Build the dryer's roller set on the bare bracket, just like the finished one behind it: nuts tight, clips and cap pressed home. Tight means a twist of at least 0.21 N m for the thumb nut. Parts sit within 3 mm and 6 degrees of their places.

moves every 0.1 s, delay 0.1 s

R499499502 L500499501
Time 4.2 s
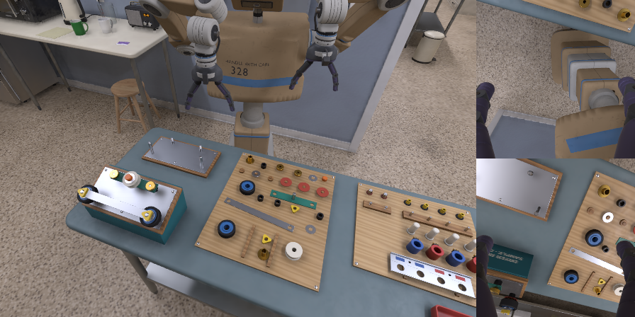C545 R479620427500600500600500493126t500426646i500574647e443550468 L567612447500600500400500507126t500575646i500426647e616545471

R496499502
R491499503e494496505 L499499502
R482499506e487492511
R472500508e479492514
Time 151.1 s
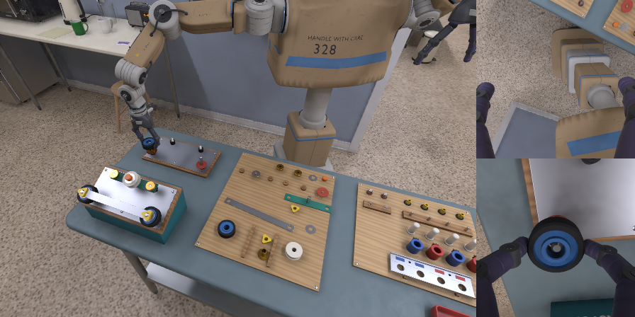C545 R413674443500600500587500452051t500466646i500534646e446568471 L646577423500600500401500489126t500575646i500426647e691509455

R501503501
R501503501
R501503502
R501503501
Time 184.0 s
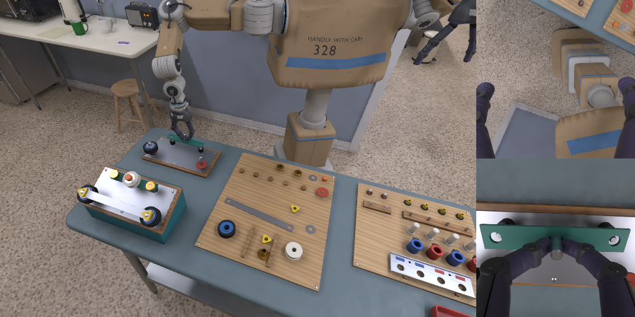C545 R447675452500600500593500464006t500489646i500512647e449571495 L646577423500600500401500489126t500575646i500426647e690510455

R501501501
R501501501
R500501501
R500501501
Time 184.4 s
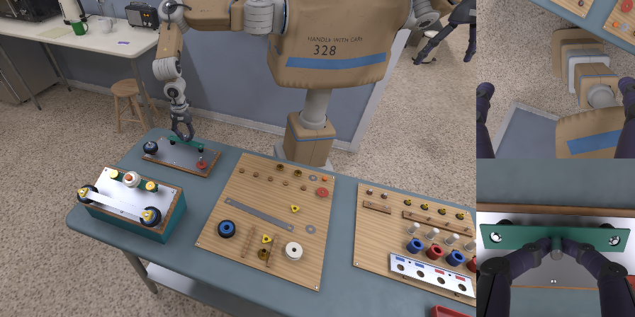C545 R447676452500600500593500464006t500489646i500512647e449571494 L646577423500600500401500489126t500575646i500426647e690510455

R501501502
R502500502
R501500501
R501501501
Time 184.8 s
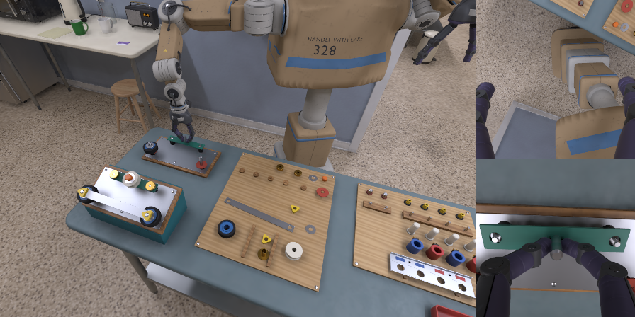C545 R447677452500600500593500464006t500489646i500512647e449571493 L646577423500600500401500489126t500575646i500426647e690510455

R501501501
R501501501
R501501501
R501501501
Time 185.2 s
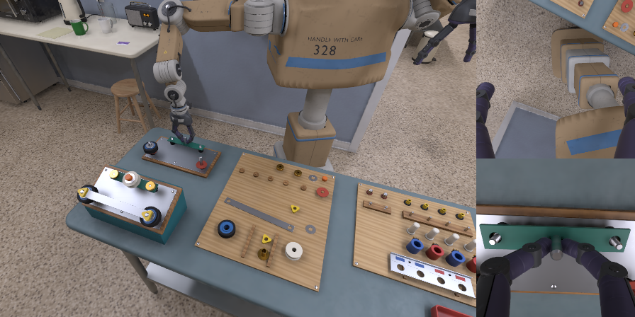C545 R447679452500600500593500464006t500489646i500512647e449572493 L646577423500600500401500489126t500575646i500426647e690510455

R501501501
R501500501
R501500501
hold
hold
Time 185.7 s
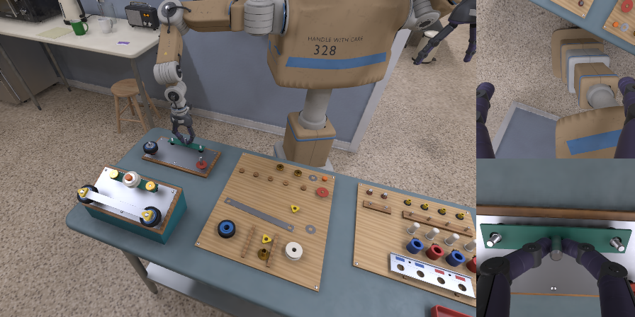C545 R447679452500600500593500464006t500489646i500512646e448572492 L646577423500600500401500489126t500575646i500426647e690510455

R501498501
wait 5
Rt500506498i500490496
Rt500499500i500499500
Rt500498500i500502500
Rt500496500i500504500
Rt500490500i500510500
Rt500489500i500511500
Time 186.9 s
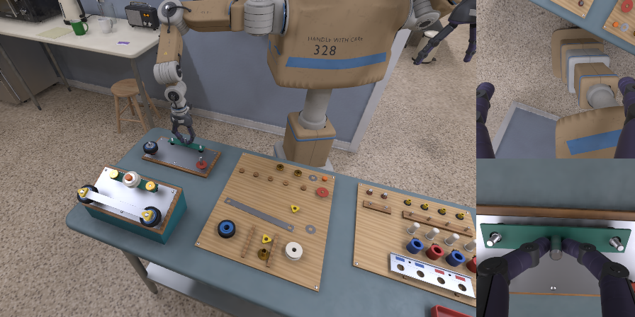C545 R447679452500600500593500464016t500483646i500516647e448572492 L646577423500600500401500489126t500575646i500426647e690510455

Rt500493500i500507500
hold
hold
hold
R501495501
